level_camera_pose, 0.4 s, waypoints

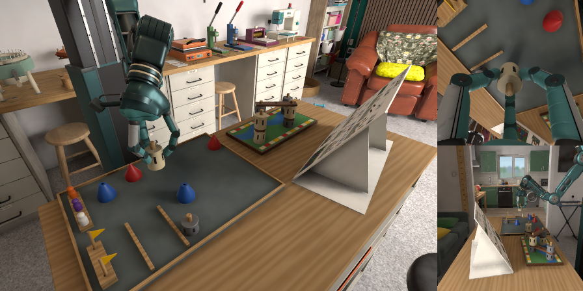R -152 308 440, 1 100 -4, 36 4 93, 34, tips 0 -26 152, 22 13 153, -22 12 152. Base. Camera 470, -1 56 83, 100 2 0
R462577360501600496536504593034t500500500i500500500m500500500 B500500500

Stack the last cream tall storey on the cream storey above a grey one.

R489570385506600493525505597019t500511496i485492494m515492494
